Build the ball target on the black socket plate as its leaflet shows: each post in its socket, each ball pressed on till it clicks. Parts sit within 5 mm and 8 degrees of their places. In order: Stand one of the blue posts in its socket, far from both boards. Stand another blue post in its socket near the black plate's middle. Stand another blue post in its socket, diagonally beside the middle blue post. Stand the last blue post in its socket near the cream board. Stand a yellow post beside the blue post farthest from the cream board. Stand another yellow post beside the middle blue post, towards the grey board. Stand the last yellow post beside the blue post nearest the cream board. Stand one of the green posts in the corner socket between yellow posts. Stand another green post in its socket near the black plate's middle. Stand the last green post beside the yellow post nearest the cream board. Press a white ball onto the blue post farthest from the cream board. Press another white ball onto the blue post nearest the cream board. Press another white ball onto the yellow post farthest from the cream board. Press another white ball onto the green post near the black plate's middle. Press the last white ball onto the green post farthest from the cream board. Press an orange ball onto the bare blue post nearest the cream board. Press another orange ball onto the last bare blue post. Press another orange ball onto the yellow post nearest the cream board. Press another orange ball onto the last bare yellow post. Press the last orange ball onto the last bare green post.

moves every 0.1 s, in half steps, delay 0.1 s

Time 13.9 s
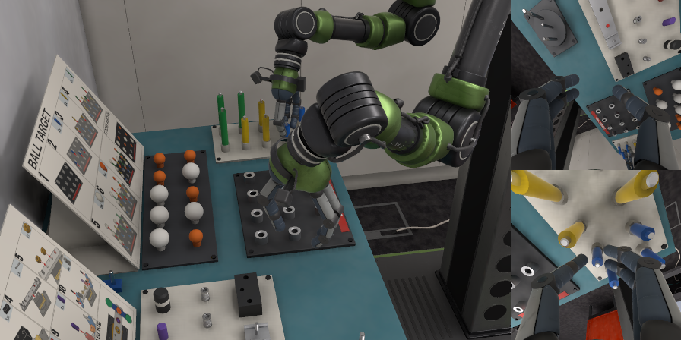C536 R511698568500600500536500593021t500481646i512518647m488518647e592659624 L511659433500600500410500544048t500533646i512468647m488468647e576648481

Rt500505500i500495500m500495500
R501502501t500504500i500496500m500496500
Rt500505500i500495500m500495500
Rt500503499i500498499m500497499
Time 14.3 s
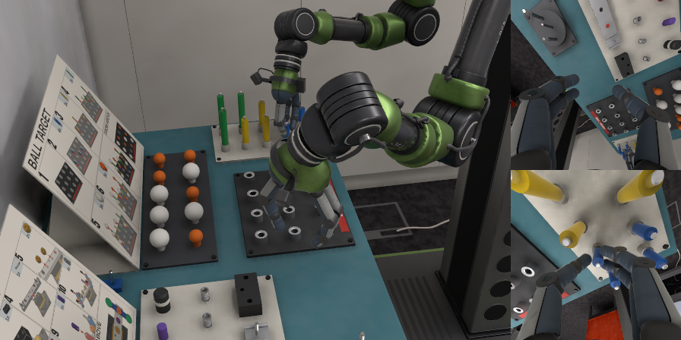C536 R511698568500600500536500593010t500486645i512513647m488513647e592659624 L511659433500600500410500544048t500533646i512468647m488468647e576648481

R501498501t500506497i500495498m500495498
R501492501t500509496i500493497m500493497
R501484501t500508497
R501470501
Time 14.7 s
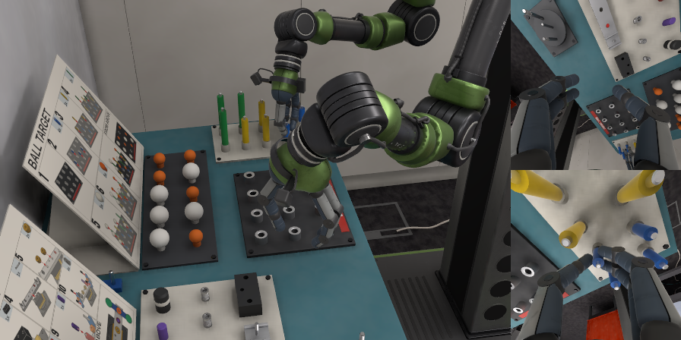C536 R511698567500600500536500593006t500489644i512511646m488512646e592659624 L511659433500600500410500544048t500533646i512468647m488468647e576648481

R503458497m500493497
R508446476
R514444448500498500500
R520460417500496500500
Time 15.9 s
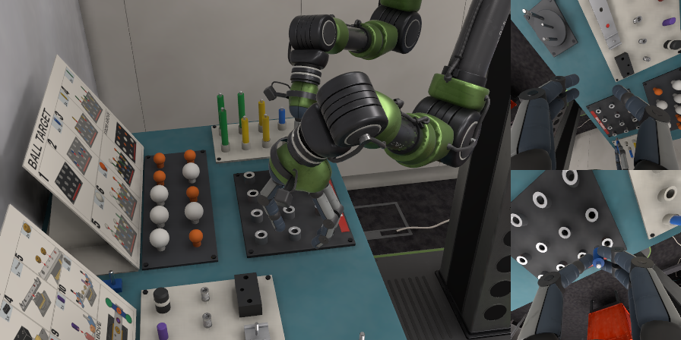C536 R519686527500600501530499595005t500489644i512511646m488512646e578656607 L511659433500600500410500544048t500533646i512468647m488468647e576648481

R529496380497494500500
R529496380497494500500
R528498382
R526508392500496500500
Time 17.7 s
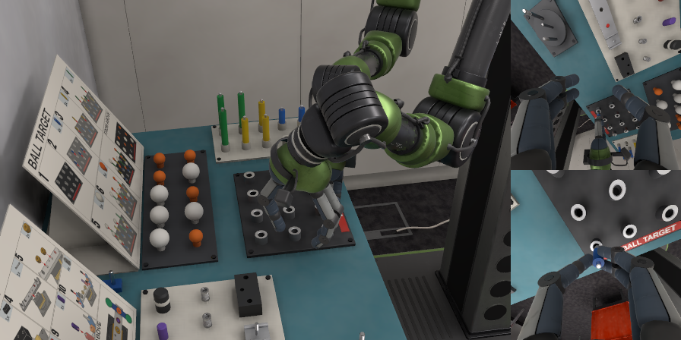C536 R528693486500600500524500597005t500489644i512511646m488512646e570646581 L511659433500600500410500544048t500533646i512468647m488468647e576648481

R500500500
R501504499
R500512500
R501518501
R501522501
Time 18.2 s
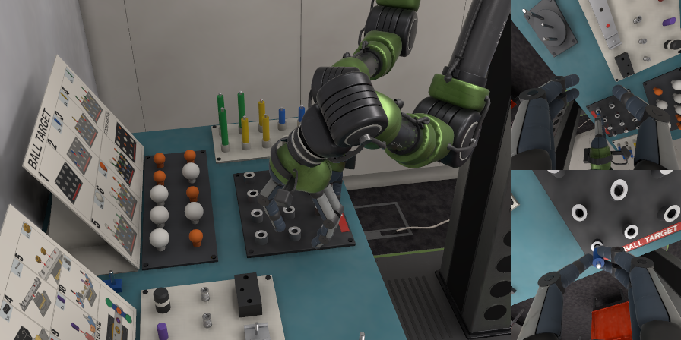C536 R528694486500600500524500597005t500489644i512511646m488512646e570646580 L511659433500600500410500544048t500533646i512468647m488468647e576648481

R503522503
R503518503
R503512503
hold
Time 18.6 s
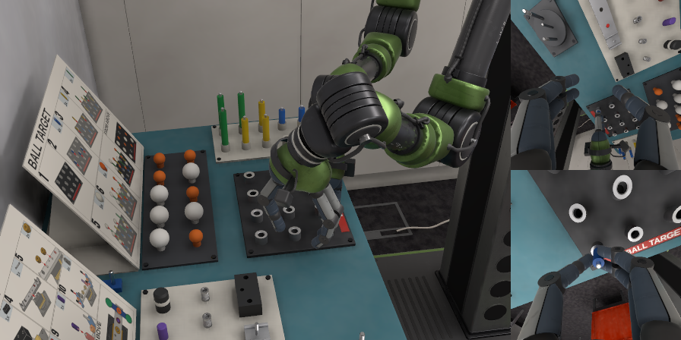C536 R528698486500600500524500597005t500489644i512511646m488512646e570646580 L511659433500600500410500544048t500533646i512468647m488468647e576648481

hold
Rt500505498i500496499m500494498
R501498501t500502499i500499499m500498499
Rt500499500i500501500m500501500
R501492501t500498500i500502500m500502500
R503476503t500497500i500503500m500503500
R503454509t500496500i500504500m500504500
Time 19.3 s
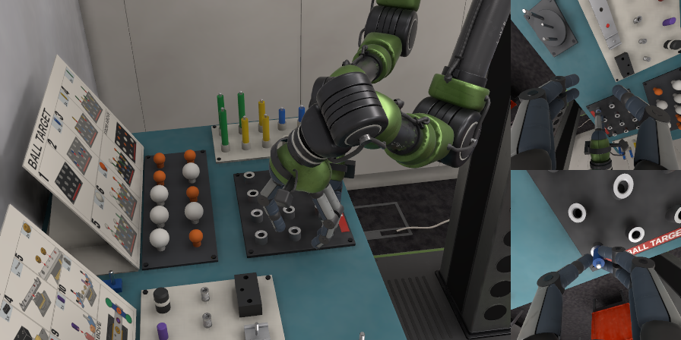C536 R528698486500600500524500597008t500487645i512512646m488513646e570646580 L511659433500600500410500544048t500533646i512468647m488468647e576648481

R501436535t500492500i500509500m500508500
R497432566i500507501
R495450602t500494501
R493472623
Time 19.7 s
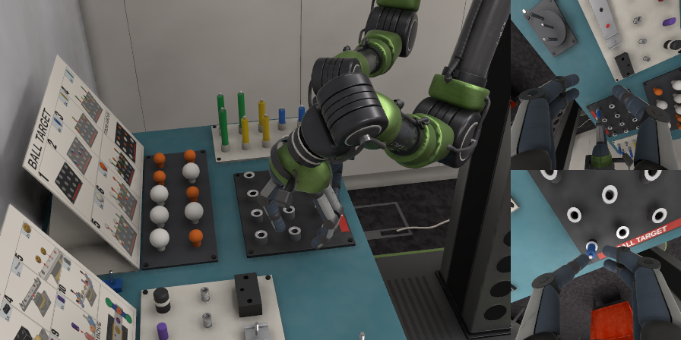C536 R528689490500600500524500597022t500480645i512519646m488520646e571648584 L511659432500600500410500544048t500533646i512468647m488468647e576648481

R493488637i500501500
R492492638
R492494638i500501500
R493494637
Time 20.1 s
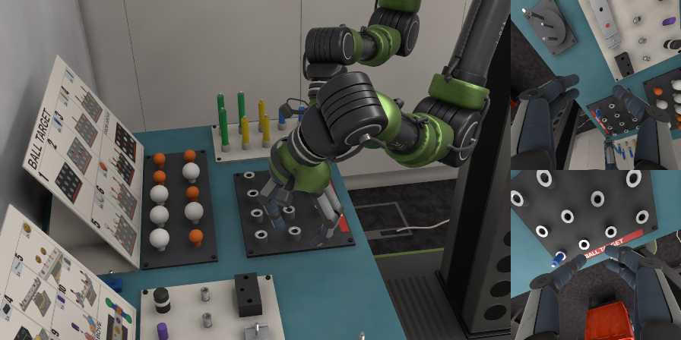C536 R526685513500600499524501597027t500478646i512521646m488522646e576655600 L511659433500600500410500544048t500533646i512468647m488468647e576648481

R494494639
R494494639
R493494640
R492496638
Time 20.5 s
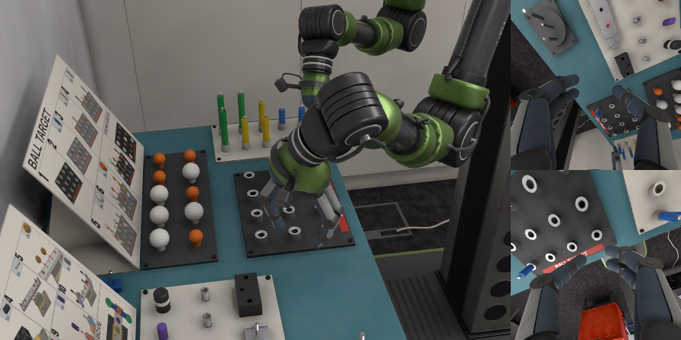C536 R525684537500600499524501597027t500477646i512521646m488522646e584658615 L511659433500600500410500544048t500533646i512468647m488468647e576648481

R493500637
R495512630
R495542602
R497570566
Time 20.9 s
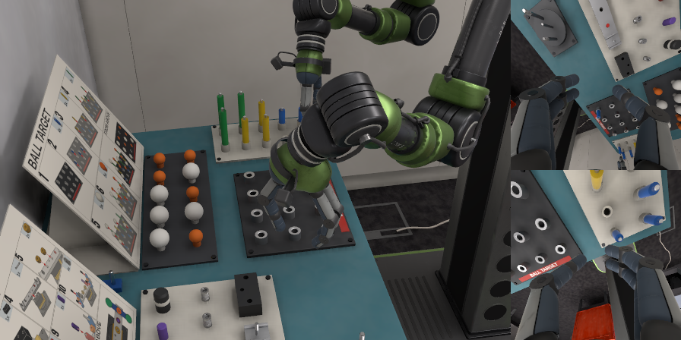C536 R523684561500600499524501597027t500477646i512521646m488522646e594659625 L511659433500600500410500544048t500533646i512468647m488468647e576648481

R501576533
R501562513
R501536504
hold
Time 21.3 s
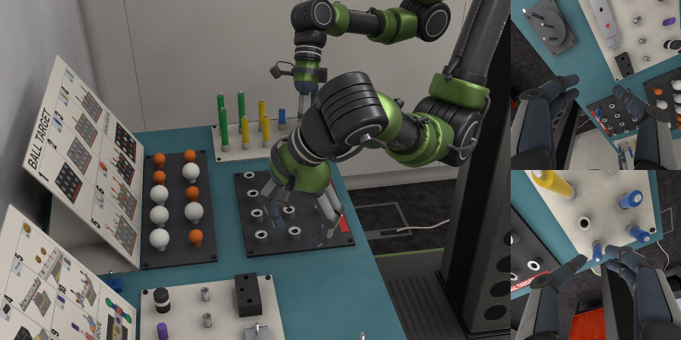C536 R523696569501600500524500597027t500477646i512521646m488522646e600659629 L511659433500600500410500544048t500533646i512468647m488468647e576648481

hold
hold
R503500500t500505500i500496500m500497500
R503502500t500511500i500489500m500489500
R503502500t500504500i500498500m500498501
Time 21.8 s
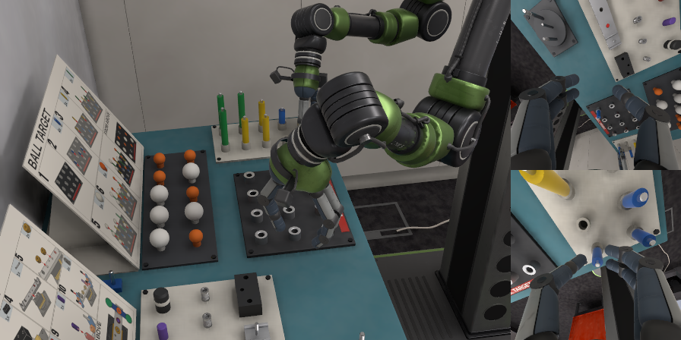C536 R523698569500600500524500597026t500478646i512521647m488521646e601659629 L511659433500600500410500544048t500533646i512468647m488468647e576648481

R501502501t500505498i500496499m500497499
R501502501t500504500i500497500m500497500
R501502501t500504500i500495500m500495500
hold
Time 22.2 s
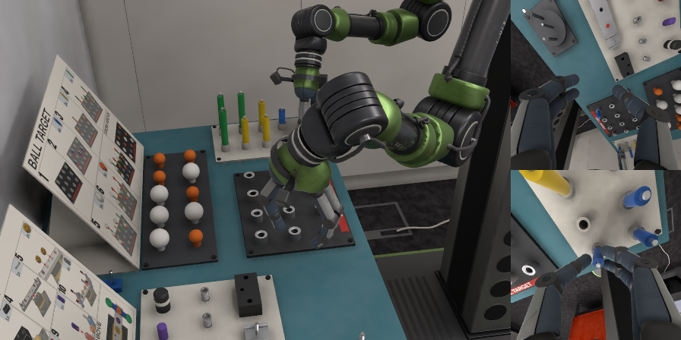C536 R523698569500600500524500597012t500486645i512515646m488516646e601659629 L511659433500600500410500544048t500533646i512468647m488468647e576648481

R501498501i500499500m500499500
R501492501t500504498i500498499m500498499
R501484501t500508497i500495498m500495498
R501470501t500509496i500494497m500493497
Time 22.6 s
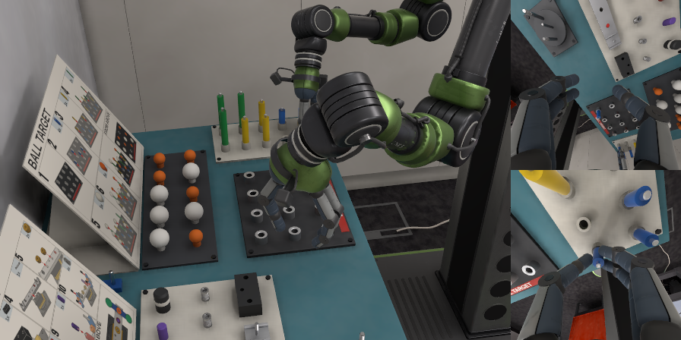C536 R523698569500600500524500597008t500488645i512512647m488514647e600659629 L511659433500600500410500544048t500533646i512468647m488468647e576648481

R501456499
R498436483t500506498i500494498
R494428459t500504499i500496499m500495499
R487444426
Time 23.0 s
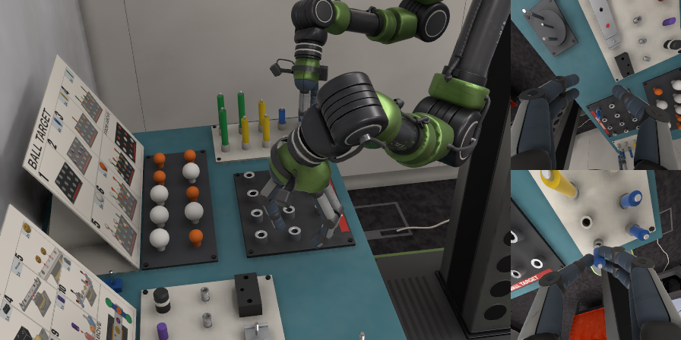C536 R523691568500600500524500597005t500490644i512512646m488513646e598659628 L511659433500600500410500544048t500533646i512468647m488468647e576648481

R482472401t500505498m500495498
R478492385
R478500379
R480500378t500507497i500495498m500494498
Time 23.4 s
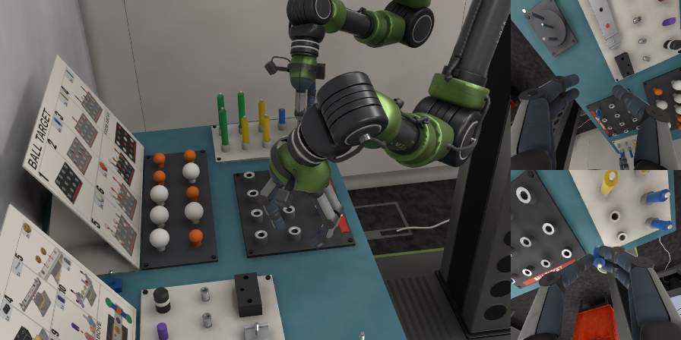C536 R520684552500600501524499597006t500489645i512512646m488513646e587659620 L511659433500600500410500544048t500533646i512468647m488468647e576648481

R481502379i500494498
R480502381t500508497i500493498m500493498
R478502379m500493497
R478500379
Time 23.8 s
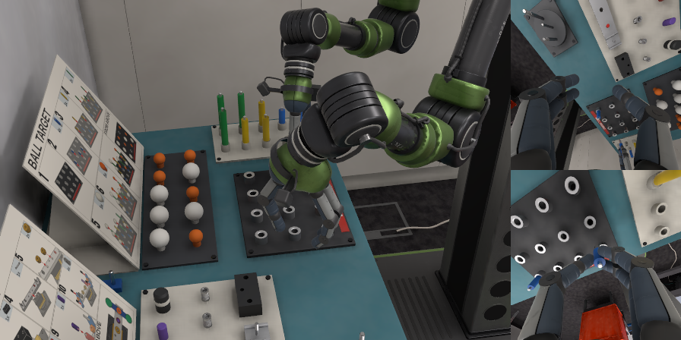C536 R516685530501600501524499597005t500490645i512511646m488513646e576656607 L511659433500600500410500544048t500533646i512468647m488468647e576648481

R478502382t500507497
R479512392
R483526408
R490534440
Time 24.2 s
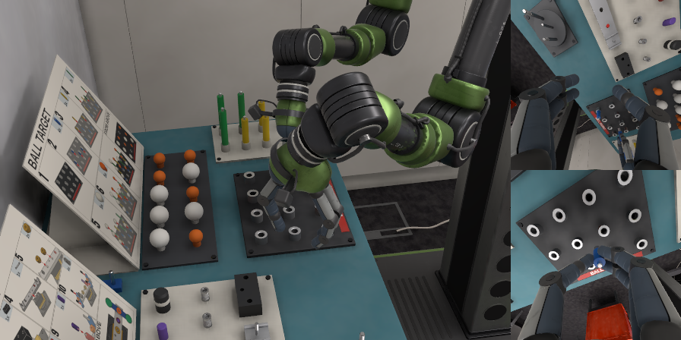C536 R511686508501600501524499597005t500490645i512511646m488513646e567650592 L511659433500600500410500544048t500533646i512468647m488468647e576648481

R496536473
R499526496
Rt500506498i500495498m500494498
Rt500504498i500496498m500495498
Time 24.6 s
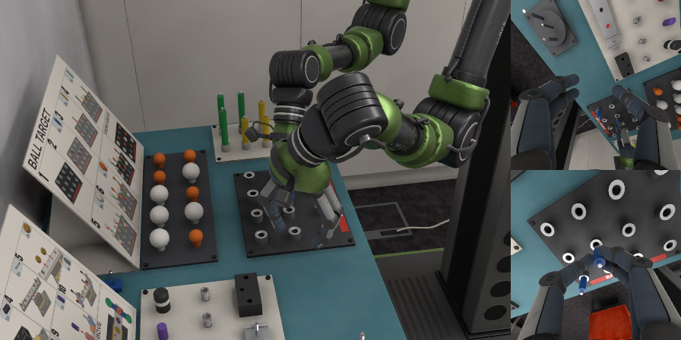C536 R510692500501600501524499597005t500490645i512511646m488513646e565647587 L511659433500600500410500544048t500533646i512468647m488468647e576648481

R501500501499500501500
R501500501
Rt500505498
hold
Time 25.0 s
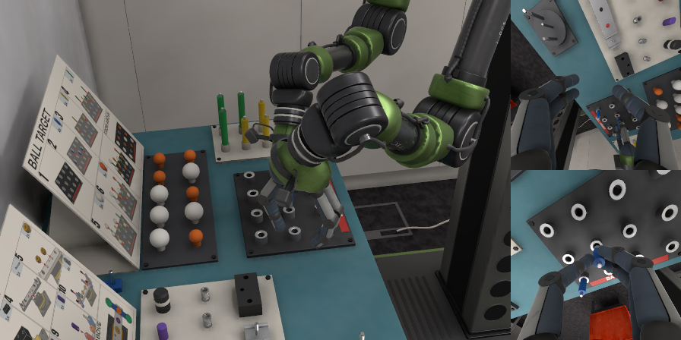C536 R510692500500600500523500597006t500489645i512511646m488513646e565647587 L511659433500600500410500544048t500533646i512468647m488468647e576648481

R501502501
R500506500
R500512500
R501518501
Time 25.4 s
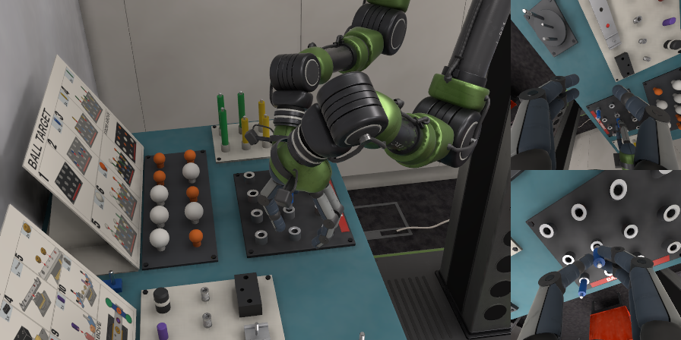C536 R510693500500600500524500597006t500489645i512511646m488513646e565647587 L511659433500600500410500544048t500533646i512468647m488468647e576648481

R501520501
R501522501
R501518501
R501512501
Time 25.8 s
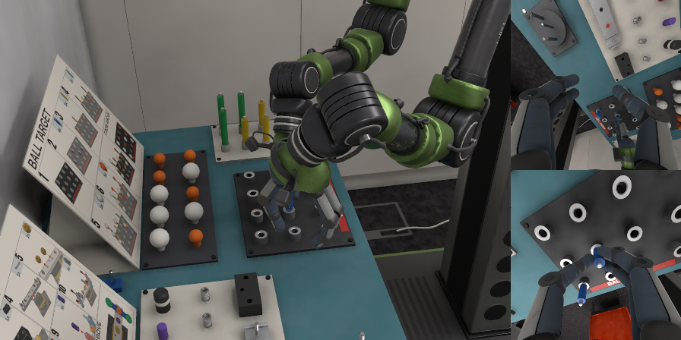C536 R510697500500600500524500597006t500489645i512511646m488513646e565647587 L511659433500600500410500544048t500533646i512468647m488468647e576648481

hold
R503502503
Rt500506498
Rt500507497i500495498m500494498
Rt500508497i500494498
Rt500506498i500496499m500495499
Rt500502500i500499500m500498500
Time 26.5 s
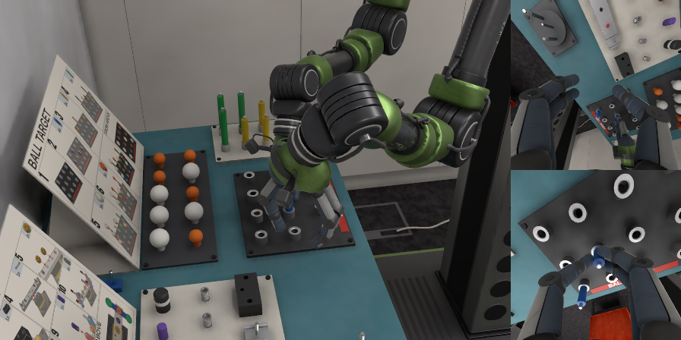C536 R510698500500600500524500597007t500489645i512511646m488513646e565647587 L511659433500600500410500544048t500533646i512468647m488468647e576648481

R503500503t500499500i500501500m500501500
R503498503t500498500i500502500m500502500
R503494503t500496500i500504500m500504500
R501476504t500496500i500505500m500505500
R501456510t500491500i500509500m500509500
R501438535i500507500m500505500
R502436565
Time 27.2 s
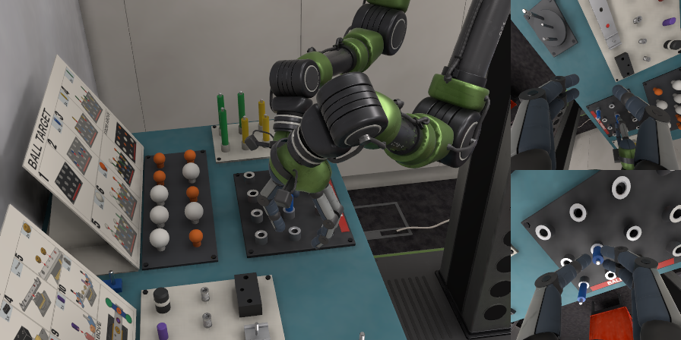C536 R510695500500600500523500597017t500483645i512517646m488518646e565647587 L511659433500600500410500544048t500533646i512468647m488468647e576648481

R501452599
R502476623
R500492636
R500498639
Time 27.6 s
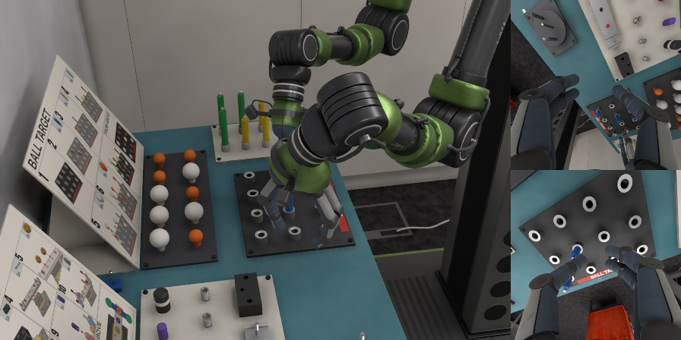C536 R509686515499600499523501597026t500478645i512521646m488521646e568652597 L511659433500600500410500544048t500533646i512468647m488468647e576648481

R499498637
R502500637
R500500639
R500500639
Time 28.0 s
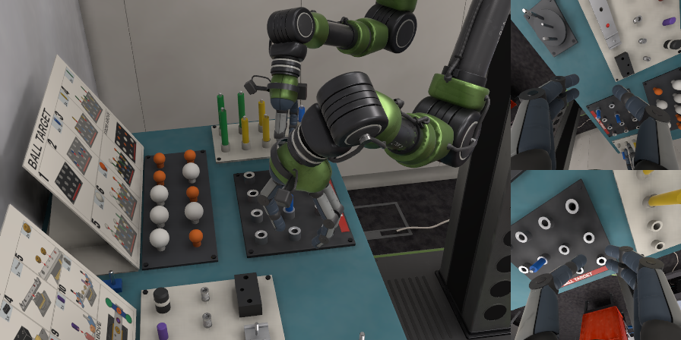C536 R509686539500600499524501597026t500478645i512521646m488521646e576657611 L511659433500600500410500544048t500533646i512468647m488468647e576648481

R500498639
R499498637
R499500637
R499506632
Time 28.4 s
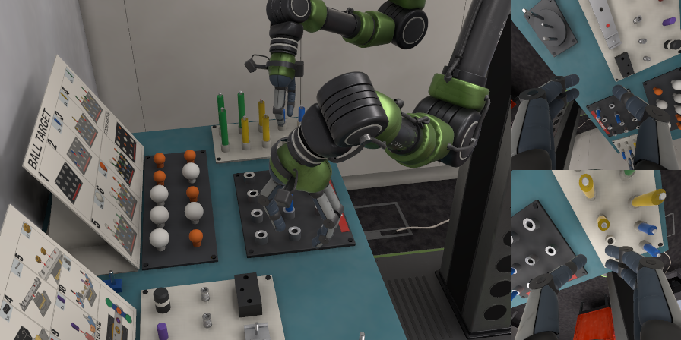C536 R509686564500600499524501597026t500478645i512521646m488521646e585659620 L511659433500600500410500544048t500533646i512468647m488468647e576648481

R501530608
R501556576
R501566541
R501556518
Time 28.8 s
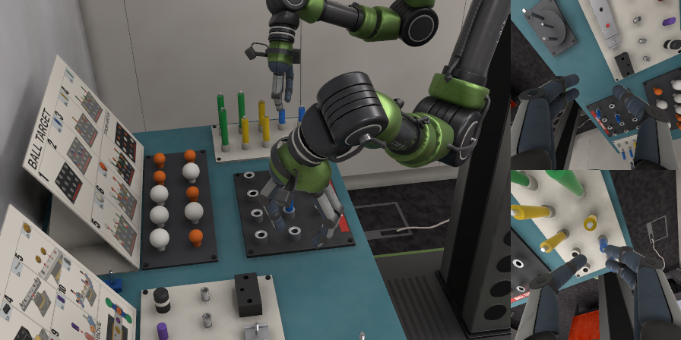C536 R509690583500600499523501597026t500478645i512521646m488521646e593659624 L511659433500600500410500544048t500533646i512468647m488468647e576648481

R503534506
R503516503
hold
hold
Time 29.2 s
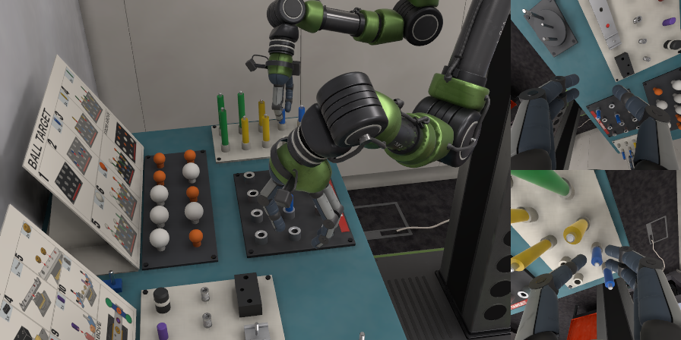C536 R509698585500600500523500597026t500478645i512521646m488521646e595659625 L511659433500600500410500544048t500533646i512468647m488468647e576648481

hold
R500500500t500507500i500493500m500492500
R500500497t500501500i500499500m500499500
R500502497t500504499i500497499m500497499
Rt500504500i500496500m500495500
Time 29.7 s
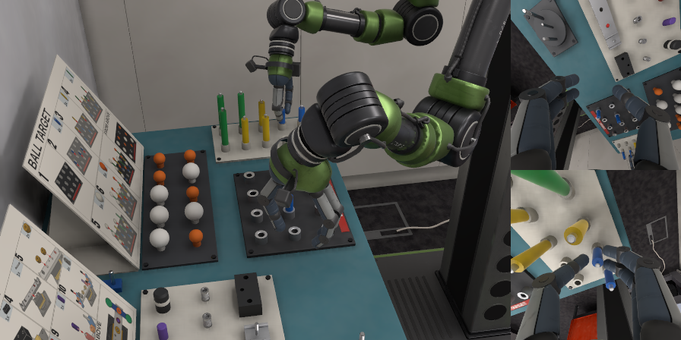C536 R509698585500600500524500597020t500481645i512518646m488518646e595659625 L511659433500600500410500544048t500533646i512468647m488468647e576648481

R501502501t500504501i500496501m500496501
R501502501t500503501i500497501m500496501
Rt500504500i500496500m500496500
R503498503t500502499i500499499m500498499
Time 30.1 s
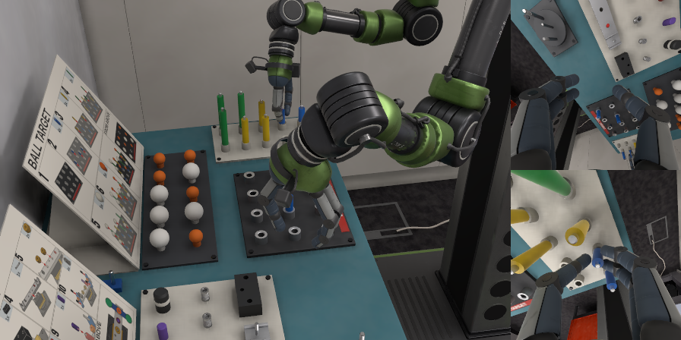C536 R509699585500600500524500597012t500485646i512515647m488514647e595659625 L511659433500600500410500544048t500533646i512468647m488468647e576648481

R503492503t500505498i500496498m500495498
R503484503t500506498i500495499m500494498
R501470501t500505498i500496499m500496498
R501456499t500505498i500496499m500496499
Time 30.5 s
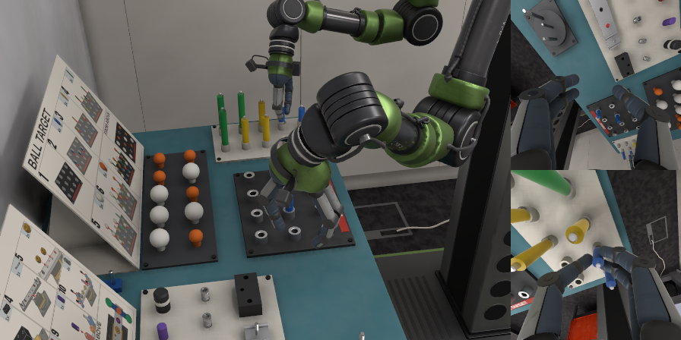C536 R509697585500600500523500597007t500488645i512513646m488511646e595659625 L511659433500600500410500544048t500533646i512468647m488468647e576648481

R506438483
R511428462i500495498
R518444430
R523470406m500495498
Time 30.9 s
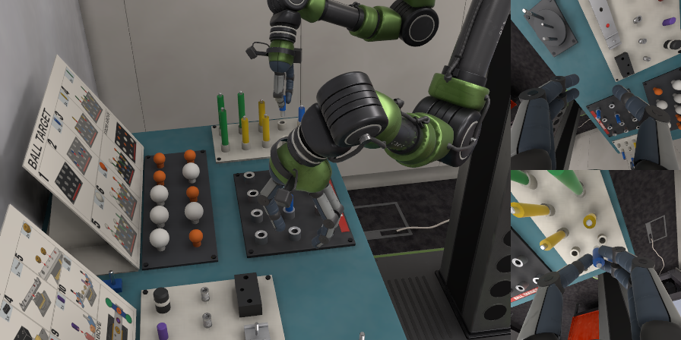C536 R510686581500600500524500597006t500488644i512512646m488511646e592659624 L511659433500600500410500544048t500533646i512468647m488468647e576648481

R529492389t500505498
R529500383t500506498i500495498
R531502382t500507498i500494498m500495498
R529502383m500494498
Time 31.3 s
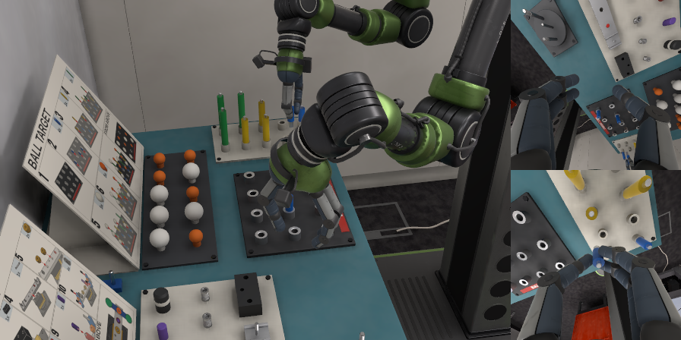C536 R514684561500600501523499597006t500489644i512512646m488511646e588659621 L511659433500600500410500544048t500533646i512468647m488468647e576648481

R531502385i500493498
R529502383
R529502383
R529504386
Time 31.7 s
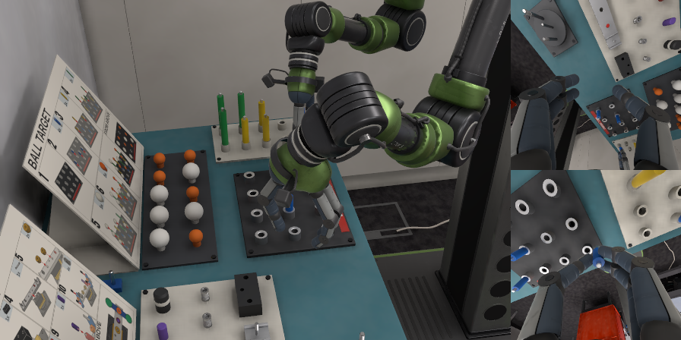C536 R519685539500600501524499597005t500489645i512512646m488510646e582658615 L511659433500600500410500544048t500533646i512468647m488468647e576648481

R528514396
R524526413
R515534444
R509534475
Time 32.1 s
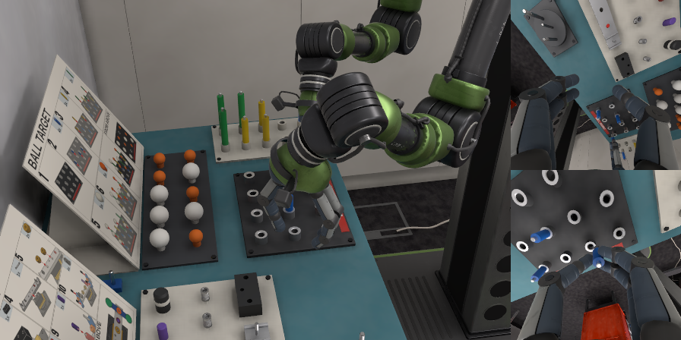C536 R523688521500600501523499597005t500489645i512512646m488510646e578656605 L511659433500600500410500544048t500533646i512468647m488468647e576648481

R504524496
R503512503
hold
R501500501
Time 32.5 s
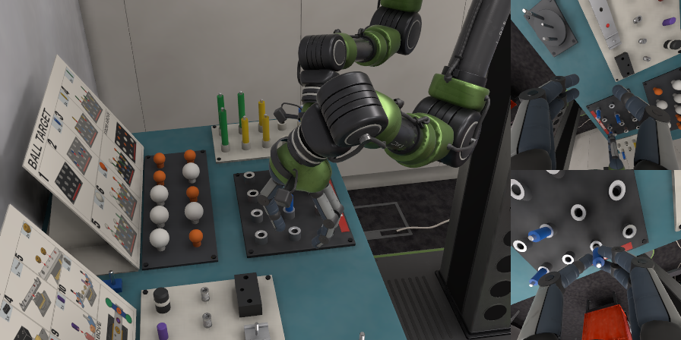C536 R524693519500600500523500597005t500489645i512512646m488510646e578656604 L511659433500600500410500544048t500533646i512468647m488468647e576648481

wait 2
R501502501
R501506501
R501512501
R501518501
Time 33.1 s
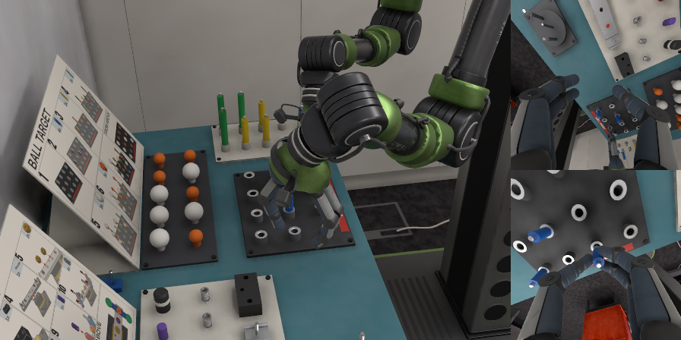C536 R524693519500600500524500597005t500489645i512512646m488510646e578656605 L511659433500600500410500544048t500533646i512468647m488468647e576648481

R501522499
R501522499
R501518499
R501512501
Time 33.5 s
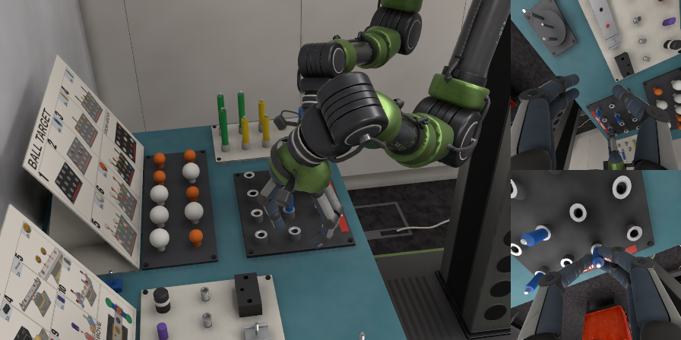C536 R524697518500600500524500597005t500489645i512512646m488510646e578656605 L511659433500600500410500544048t500533646i512468647m488468647e576648481

R501506501
hold
hold
Rt500503498i500496498m500498499
